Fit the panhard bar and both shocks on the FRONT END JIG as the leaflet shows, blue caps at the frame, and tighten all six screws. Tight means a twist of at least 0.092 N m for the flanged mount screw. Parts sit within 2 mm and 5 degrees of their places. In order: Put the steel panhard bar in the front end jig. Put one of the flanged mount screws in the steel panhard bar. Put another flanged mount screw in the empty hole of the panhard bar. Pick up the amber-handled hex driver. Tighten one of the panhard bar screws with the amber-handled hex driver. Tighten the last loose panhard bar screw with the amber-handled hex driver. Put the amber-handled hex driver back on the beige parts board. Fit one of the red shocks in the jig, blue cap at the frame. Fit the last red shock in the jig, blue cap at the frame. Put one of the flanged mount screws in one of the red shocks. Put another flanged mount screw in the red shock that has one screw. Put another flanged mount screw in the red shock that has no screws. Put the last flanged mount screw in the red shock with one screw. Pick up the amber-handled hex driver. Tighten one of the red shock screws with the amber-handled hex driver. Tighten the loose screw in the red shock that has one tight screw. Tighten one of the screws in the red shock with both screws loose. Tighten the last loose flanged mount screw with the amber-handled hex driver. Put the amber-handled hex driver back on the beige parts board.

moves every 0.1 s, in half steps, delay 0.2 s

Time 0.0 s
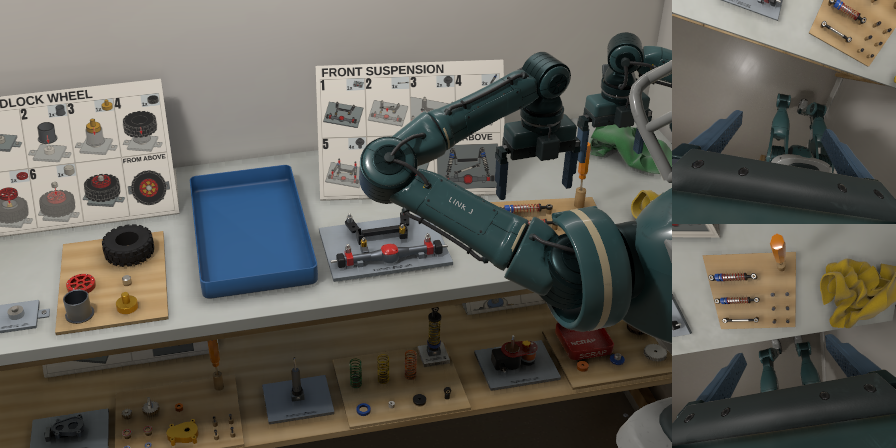C536 R627751657498600503597501525110e697714635 L576730594496600500596504527110e515697562

hold
B500501501
B502504503
B504508506
B506513510
B507517513
B508520516
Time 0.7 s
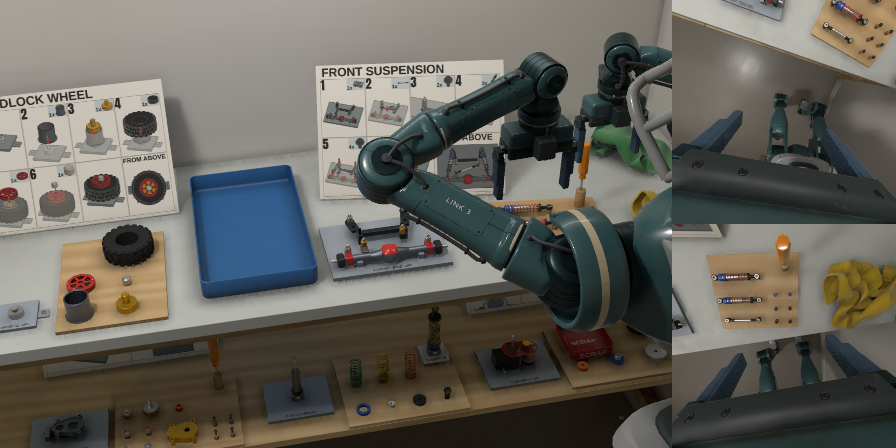C536 R624751657498600503597501526110e694714636 L574730594496600500596504528110e513697561

B510523519
B512527521
B513530523
B513532525
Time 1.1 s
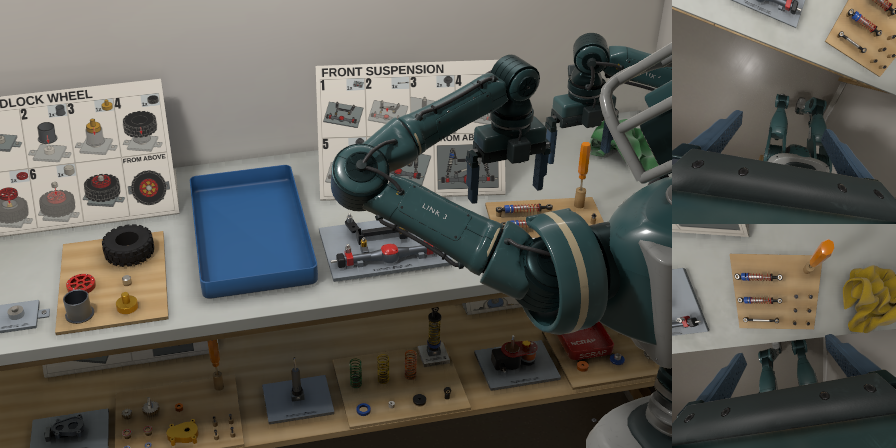C536 R609751657498600503595501530110e680714639 L562730592496600500595504532110e502697556

B514534527
B515536529
B515537530
B515537530
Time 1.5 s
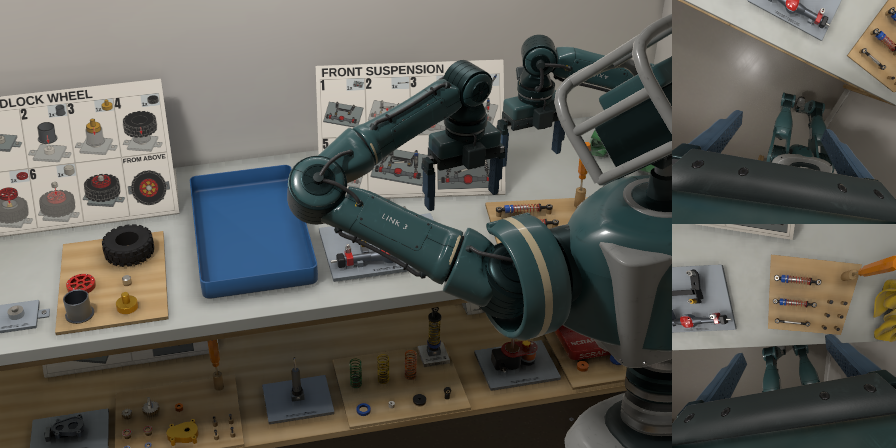C536 R585751657498600502593501538110e656714644 L543730588496600500592504539110e486697548

B516538530
B516538530
B516538530
B515537529
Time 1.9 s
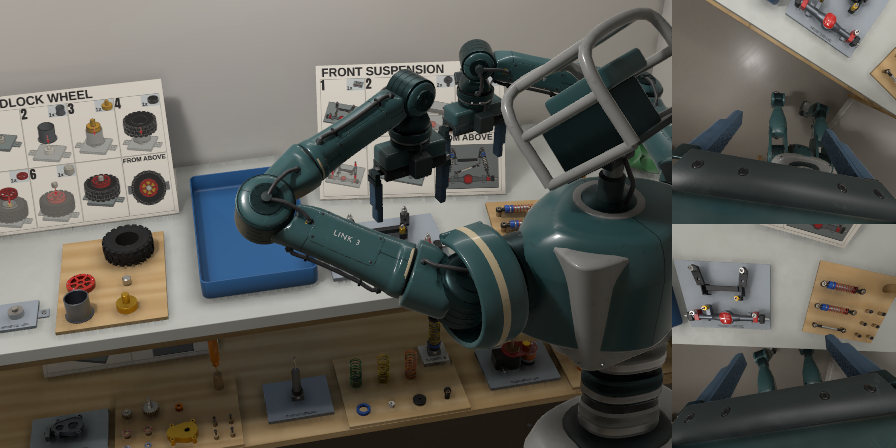C536 R556751653498600502589501546110e628714648 L520730581496600499588504548110e467697536

B514535527
B514533526
B513530525
B512528523
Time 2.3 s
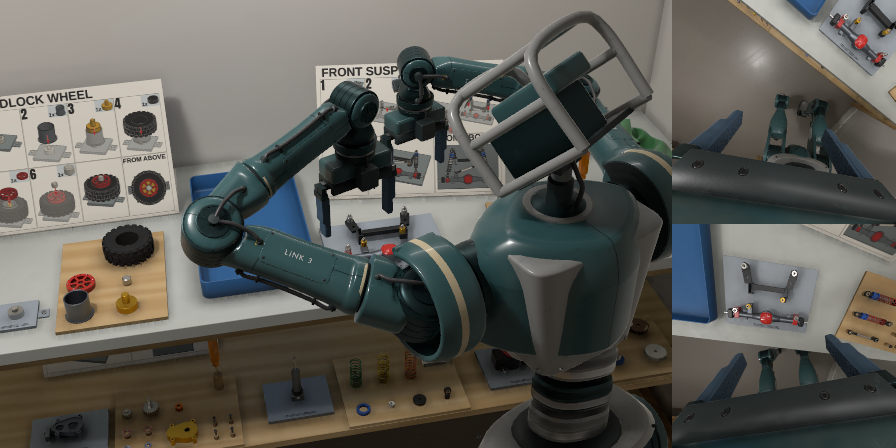C536 R527751647498600502584501554110e600714648 L498730573496600499583504555110e450697523

B511525520
B509522517
B507518514
B506514511
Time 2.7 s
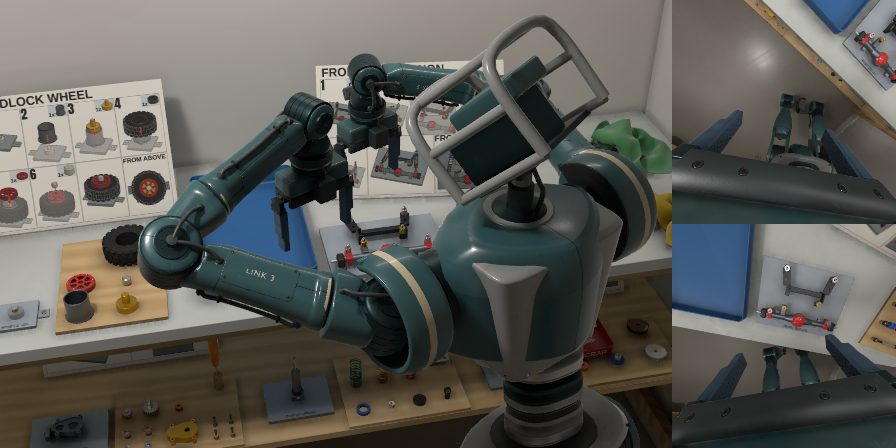C536 R506751641498600502580501560110e579714647 L482730564496600499579504561110e438697511

B505510508
B503506505
hold
hold
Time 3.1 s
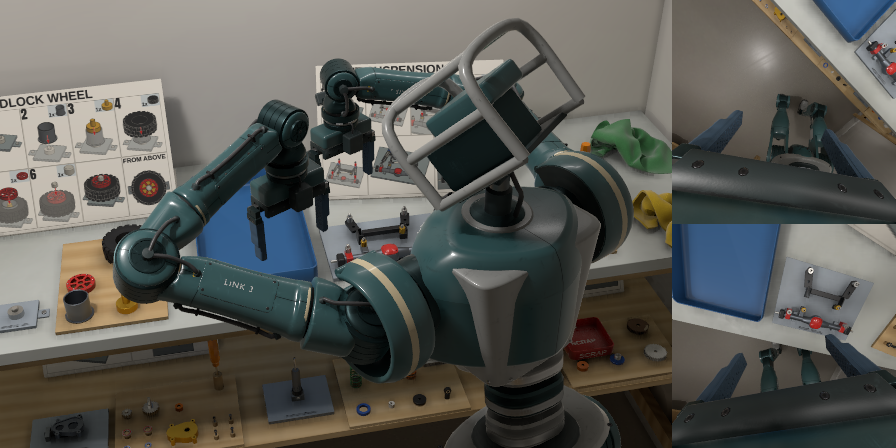C536 R495751637498600502578501562110e567714646 L474730560496600499577504564110e431697505

hold
hold
hold
hold
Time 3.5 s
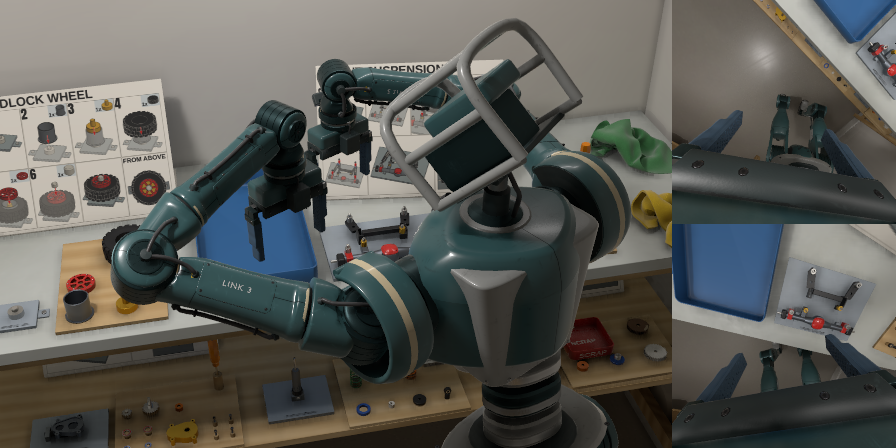C536 R494751637497600502578501563110e567714646 L474730560496600499577504564110e431697505

R502500501500500500460 L500500500
R511500502500500500460 L493500496
R527500502500502500460e530488509 L486500492
R550498507500510500460e555480514 L483500490
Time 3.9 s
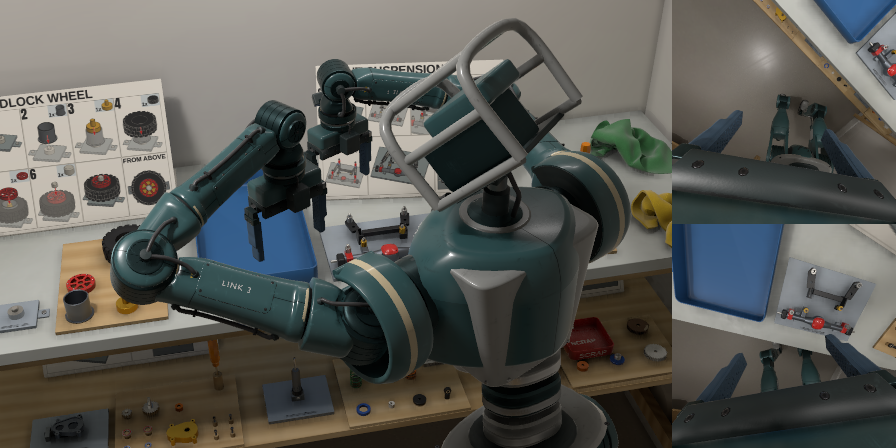C536 R494751637497600502578501563110e567714646 L474730560496600499577504564110e431697505

R572496513500520500460 L480500490
R595498517500534500460 L478500489
R608498518500546500460 L478500487
R615500518498558499464 L476500486
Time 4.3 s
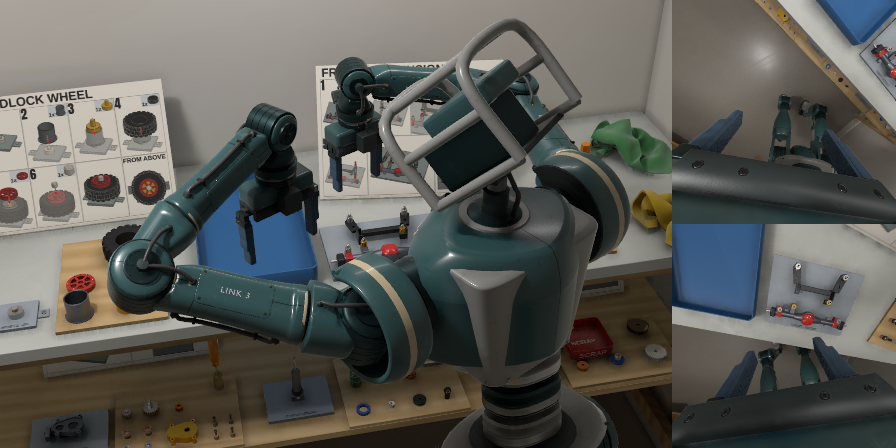C536 R505751639497600502583501556073e577712649 L470730557496600499577504564110e430699501

R618504517498566499500 L474500485
R620506518498574499500 L473500484
R620508518499580497500 L473500484
R621512519499584497500 L471500483
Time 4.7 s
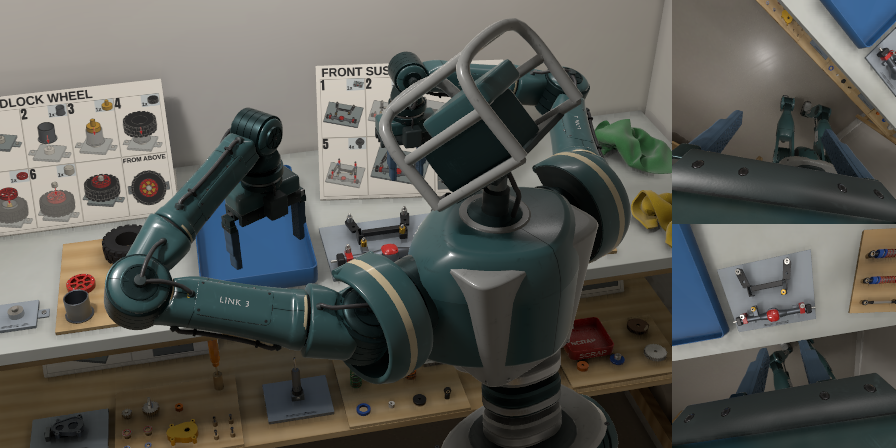C536 R530751643498600503598501518037e602714650 L465730554496600499577504564110e430701496

R619518520500586500500 L466500482
R617526519500586500500 L466500482
R614534520501588498500 L467500480
R606546517498586499500 L467498480
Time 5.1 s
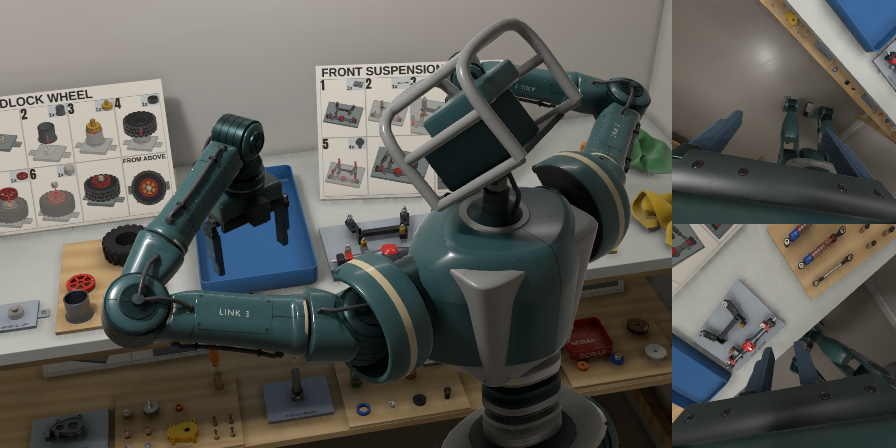C536 R558754646500600503590501456028e629717643 L458730551496600499577503564110e430704490

R598558515498582499500 L466498482
R590576514501576498500 L466500482
R573590514501564498500 L467502480
R553596509500548500500 L466502479
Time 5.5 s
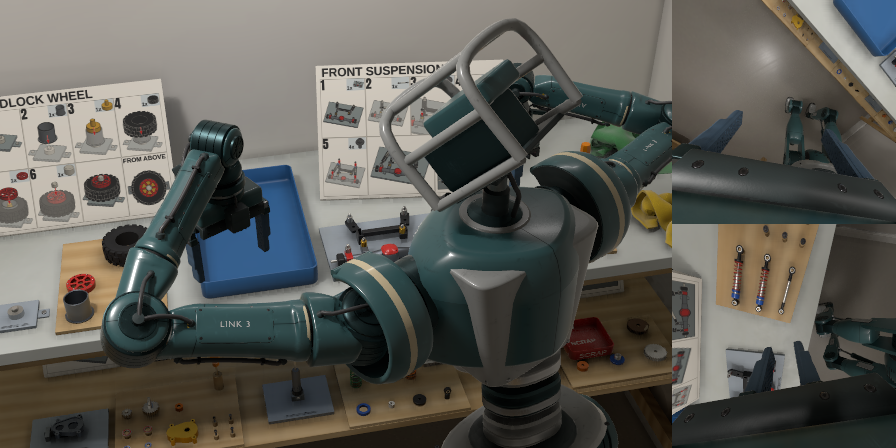C536 R582764649502600502545501411028e650721627 L451729546496600499577503564110e431707484

R535594504500532500500 L465502481
R520580502500516500500 L468500483e507502476
R511562502500506500500 L470500484e509496477
R504542500 L470500484e508498479
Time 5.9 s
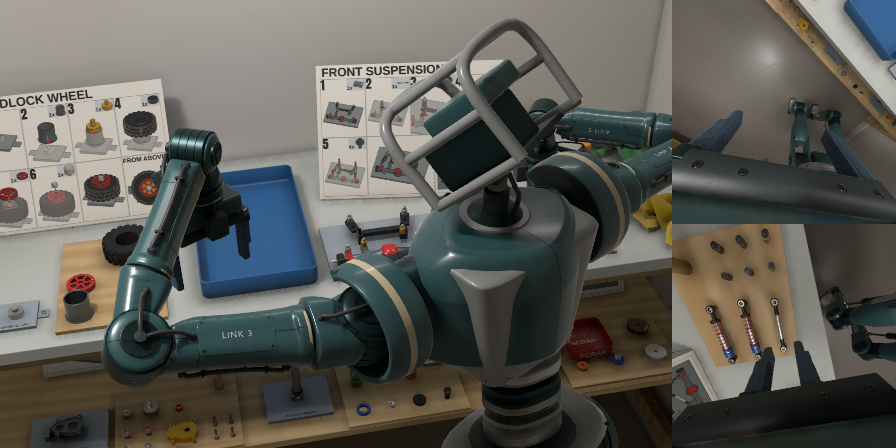C536 R594784650503600501508501400028e659721617 L443730542496600499577504564110e432710478

R500528500 L472500485e507500481
L473500486e507500481
R500504500 L475502487e507500485
L478500487e505502487
